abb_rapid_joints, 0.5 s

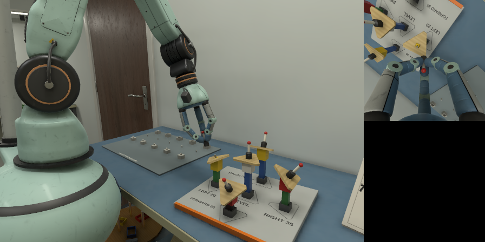R joints 15 10 138 -41 26 -76, 319 -164 148, 4 -32 -94, -12 94 -33, 2, tips 0 -11 146, 7 4 146, -7 4 147. Torso joints 322. Base. Camera -153 -591 348, 66 72 -23, 73 -68 -4
MoveAbsJ [15.0,10.5,137.7,-40.5,26.1,-75.6], vmax, fine, tool0;
g_MoveTo 2.1;
Set_thumb [0.0,-10.6,146.4];
Set_index [7.1,4.3,146.2];
Set_middle [-7.1,4.3,146.6];
Set_torso [321.6];
Set_base [0.0,0.0,0.0];

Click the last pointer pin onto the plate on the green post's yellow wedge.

MoveAbsJ [19.1,12.6,138.0,-46.9,23.4,-73.2], vmax, fine, tool0;
g_MoveTo 0.0;
Set_thumb [0.0,-8.0,145.4];
Set_index [-1.0,1.5,142.2];
Set_middle [0.7,0.6,142.4];
